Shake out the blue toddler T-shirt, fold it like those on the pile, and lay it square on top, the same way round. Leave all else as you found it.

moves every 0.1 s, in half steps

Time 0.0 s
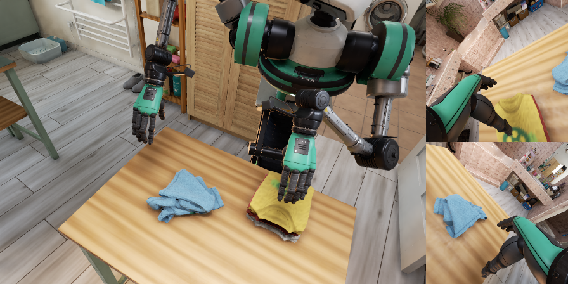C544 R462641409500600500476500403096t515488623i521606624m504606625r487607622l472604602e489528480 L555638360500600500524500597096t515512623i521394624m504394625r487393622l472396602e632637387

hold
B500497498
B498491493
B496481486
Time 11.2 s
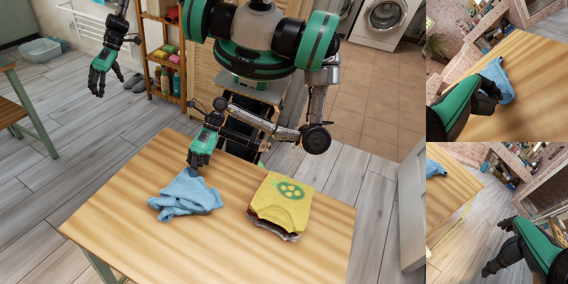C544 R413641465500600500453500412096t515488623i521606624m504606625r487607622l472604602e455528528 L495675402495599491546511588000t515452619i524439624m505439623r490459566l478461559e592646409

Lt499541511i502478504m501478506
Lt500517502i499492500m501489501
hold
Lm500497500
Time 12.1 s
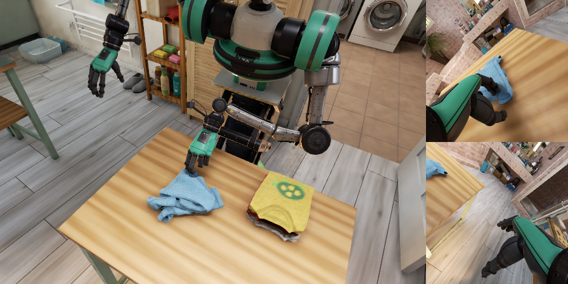C544 R413641465500600500453500412096t515488623i521606624m504606625r487607622l472604602e455528528 L495677403495600492546509588043t515482625i524424625m506424625r490459566l478461559e592646409

L503528508t500491499i500503500m500503500r500500499l500500499
L500522503501500498500t500497500i500501500m500501500r500501500l501500500
L494512492t500493499i500504499m500503499r500500499l501500499
L492502482t500504500i500499500m500499500r500500501l500500501
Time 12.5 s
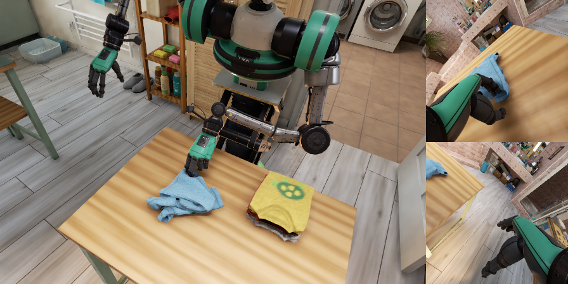C544 R413641465500600500453500412096t515488623i521606624m504606625r487607622l472604602e455528528 L495681402496600492547509588034t515476624i524427625m506426625r490460565l479461559e592647410

L490500481501500498500i500499500m500499500
L490500481m500499501l500500501
L490502481e494492489
L492502485502500501500
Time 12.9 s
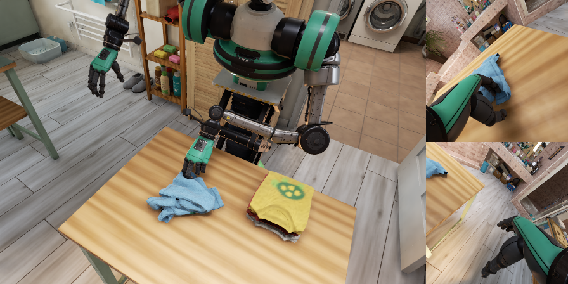C544 R413641465500600500453500412096t515488623i521606624m504606625r487607622l472604602e455528528 L493681398496600493547508588040t515481624i524426625m506425625r490460566l479461560e590646409

L495504493
L498506499
L500508500
L500508500
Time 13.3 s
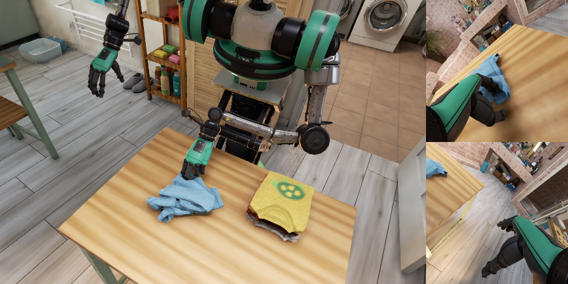C544 R413641465500600500453500412096t515488623i521606624m504606625r487607622l472604602e455528528 L492682398496600494546507588040t515481624i524426625m506426626r490460566l479461560e590645409

hold
Lt500498500m500502499
L500508500497500500500t501490499i500504500m500505499r500500498l500500498
Lt502479496i499510499m500510497r500500497
Lt504464489i498517496m500516495l501500497
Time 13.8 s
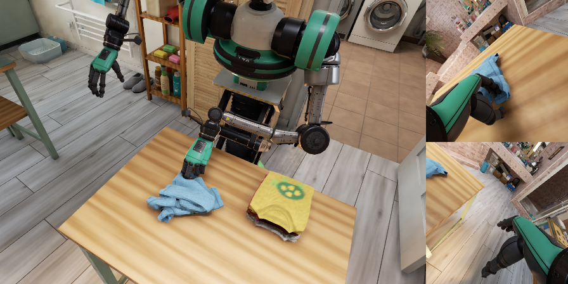C544 R413641465500600500453500412096t515488623i521606624m504606625r487607622l472604602e455528528 L492682398496600493547508588021t516469622i523432625m506433624r490460564l478461558e590645409

L501506498496500502500t504467488i498516495m499516494r500500497l501499497
Lt502480492i499513496m499512496r500500497
L502498501496500502500t500496500i500507499m500505500l501500498
Lt500499501i500506499m500502501r500500497l500500498
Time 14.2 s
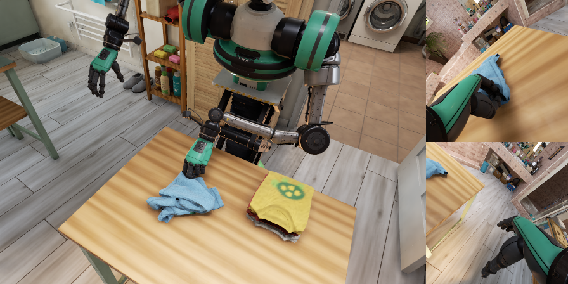C544 R413641465500600500453500412096t515488623i521606624m504606625r487607622l472604602e455528528 L492682398495599491547511588000t518450617i522443622m506445621r490460561l479460555e591646409

Lt499499501i500505500m500503501l500500498
L500502500499500502500t499502502i500503500m500502501r500499497l500500498
Lt499505503i500501501m500500502r500499497l500499498
L502500501499500502500t499507504i500500501l500499498
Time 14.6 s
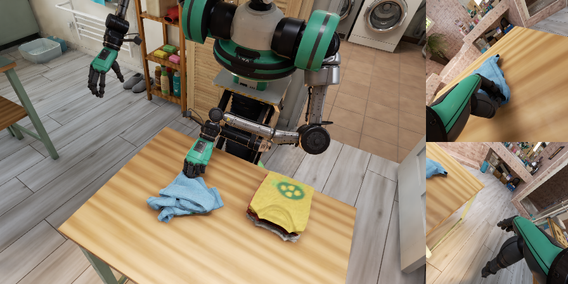C544 R413641465500600500453500412096t515488623i521606624m504606625r487607622l472604602e455528528 L492682398494599490546512588000t517453619i523443624m506446623r490459558l479460553e591646409

Lt499507504m500498502r499499498
Lt499507503i501499501r499498499
Lr500499501l500500501
Lt499505502r500500503l500501502
Lt499505502m501499501r500501503
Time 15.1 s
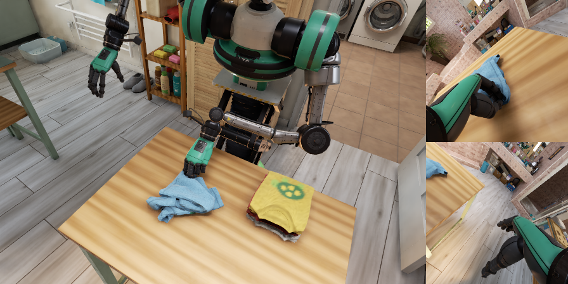C544 R413641465500600500453500412096t515488623i521606624m504606625r487607622l472604602e455528528 L492682398494599490546512588000t516458622i523443624m506445624r490458558l478459553e591646409

L500502500498500499500t499506502m501498501r500502503l501501502
L500504500497500500500r500501505l501502503
Lt499506502i500499501m500498501l501501505
L503506503499500502500t499503502i500500501m500501501r500500505l500500505
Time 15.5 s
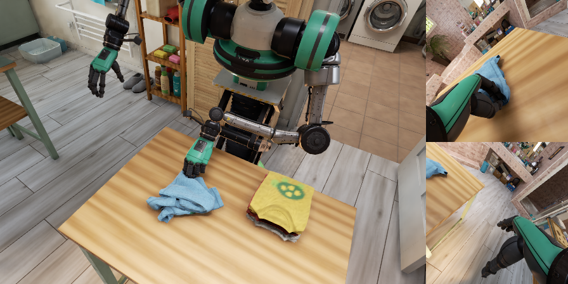C544 R413641465500600500453500412096t515488623i521606624m504606625r487607622l472604602e455528528 L492682398493599488546514588001t515459623i524442625m506443625r490459563l479461556e591646409

L503506503497500500500t500501502i500504501m500504501
L502508501497500500500t500500502i500505500m500505500
L502508501t499500501i500507499m500506499
Lt500498501i500507499m500506500
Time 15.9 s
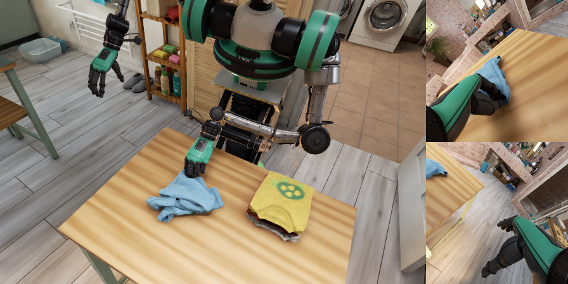C544 R413641465500600500453500412096t515488623i521606624m504606625r487607622l472604602e455528528 L492682398492599487546516587000t515457624i524446626m507447626r490459566l478461560e592646410

Lt500497501i500506499m500506500
Li499506499m500505500
Lt500494498m499504498
Lt502475489i495515494m498514492r500500498l501500498
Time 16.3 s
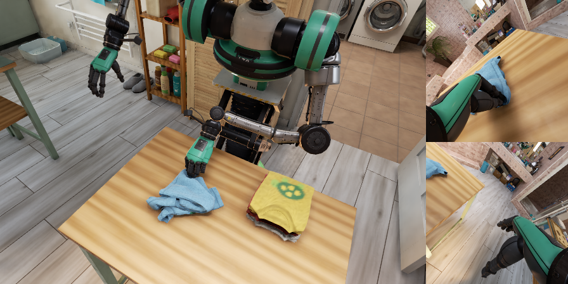C544 R413641465500600500453500412096t515488623i521606624m504606625r487607622l472604602e455528528 L492682398492599486546516587000t515456625i525449626m507450626r490459566l478461560e592646410

Lt505460477i492522489m497521486r500500497
Lt507455472i491523487m497524484l501500497
Li490521488r500500497
L502508501500500500500r500500497l501500498
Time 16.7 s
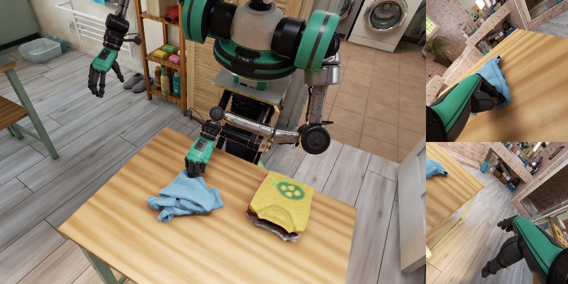C544 R413641465500600500453500412096t515488623i521606624m504606625r487607622l472604602e455528528 L492682398492599486546516587000t515450623i524453625m506453625r490460563l479461557e592646410

L502506501l500500498
L504498501i491520489r500500497l500500498
L504488501l500500498
L502478501r500499497l500499498
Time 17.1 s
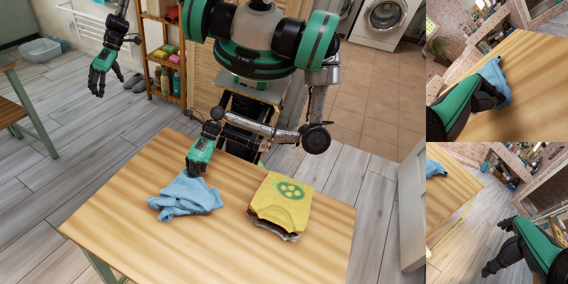C544 R413641465500600500453500412096t515488623i521606624m504606625r487607622l472604602e455528528 L493681398492599486546516587000t516449623i525452625m506453625r490460560l479460554e592646409

L500472503m497521485l500499498
L502472504r500499498l500499498
L503474503r500499498l500499498
L503474503
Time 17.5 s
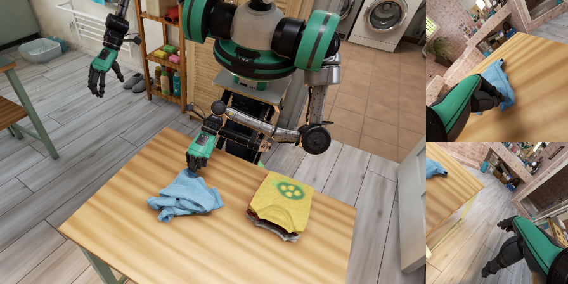C544 R413641465500600500453500412096t515488623i521606624m504606625r487607622l472604602e455528528 L493676399492599486546516587000t516449623i525452625m506453625r490459557l478459552e591646409

L502476504t499508501i499498500m500496500r499499501l500500501
L502486504r500501505l501501504e495496493
Lr500501507l501502506
Lt502483492i496510496m499508495r500501505
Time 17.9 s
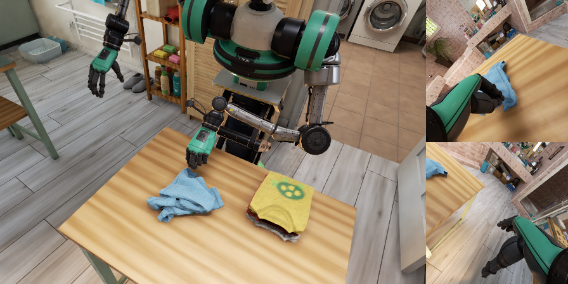C544 R413641465500600500453500412096t515488623i521606624m504606625r487607622l472604602e455528528 L493673400492599486546516587000t516451623i525449625m506452624r490459561l479460555e591645408

Lt505466478i493520490m498517489r500499500l501500500
Lt506465477i493521489m499518488r500500497l500500498
Lt505473483i495515492m500513491r500500497
Lt503481490i496511495m500509495r500500497l500500498
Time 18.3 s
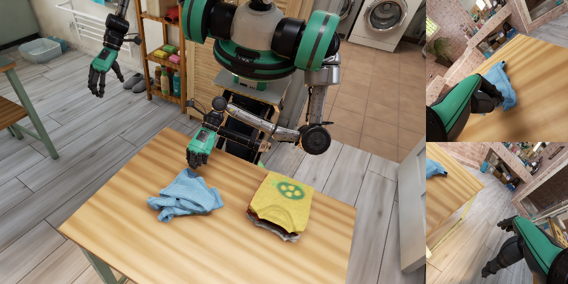C544 R413641465500600500453500412096t515488623i521606624m504606625r487607622l472604602e455528528 L493673400492599486546516587000t516448621i524452625m505453623r490459560l479461555e591645408

Lt502483491l500499498
Lt503480489i496513494m500510494r500499499
Lt505476486i495515493m501512493l500499499
Lt505475484i495515492m501512492r499499499
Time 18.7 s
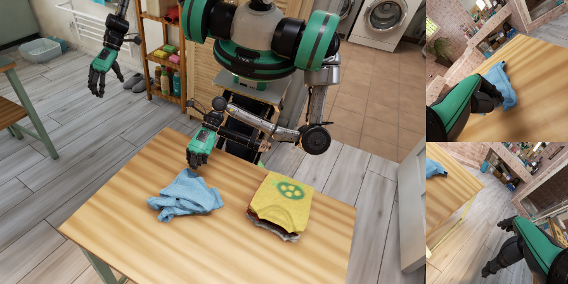C544 R413641465500600500453500412096t515488623i521606624m504606625r487607622l472604602e455528528 L493673400492599486546516587000t515447621i524452625m504454623r490458559l478460553e591645408

Lt504481489i496512494m501510494
Lt502488493i496508496m500506496r499500500
Lt502484491i495509495m500508495r500500501l501500501
Lt503480488i494511494m500510493
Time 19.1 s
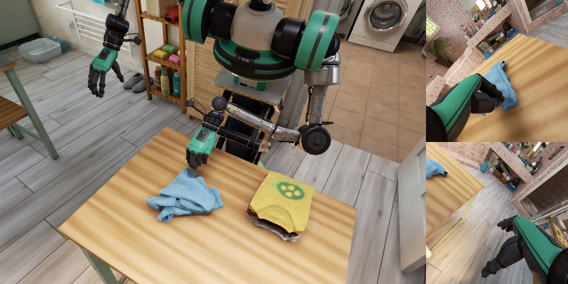C544 R413641465500600500453500412096t515488623i521606624m504606625r487607622l472604602e455528528 L493673400492599486546516587000t515446620i524452624m505454623r490458558l478459553e591645408

Lt505473482i494517491m500514491r500500499l501500500
Lt507470479i494519490m500515490r500499498l500499499
Lt503478485i496512494m500511493
Lt503490495i499500500m500500499r500502503l501500500
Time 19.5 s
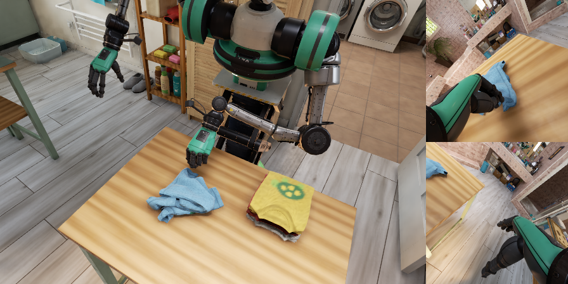C544 R413641465500600500453500412096t515488623i521606624m504606625r487607622l472604602e455528528 L493673400492599486546516587000t515444619i523453624m505459620r490457557l478458552e591645408

Lt500523507i501473505m501475508r500505524l503506511
Lt496555507i501454503m500449509r498482556l502501538
Lt499560506i498453501m499439507r495444560l497471554
Li498469498r498432539l489435539
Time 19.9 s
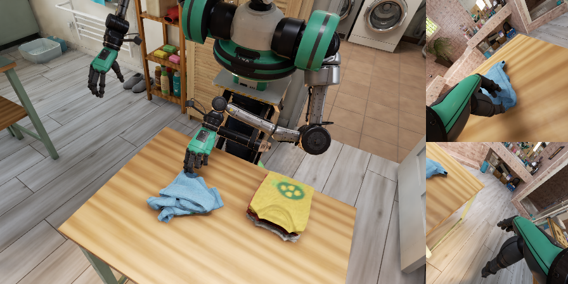C544 R413641465500600500453500412096t515488623i521606624m504606625r487607622l472604602e455528528 L493673400492599486546516587055t513485628i524412629m505416629r488445611l481461589e591645408

Lt502526496i497482496m499479497l491440515
Lt501514496m500492498r501481499l498465497
Lm500496499r500493499l501489496
L500500500500506500500t500503499i499497499m500499499r500498500l501496498
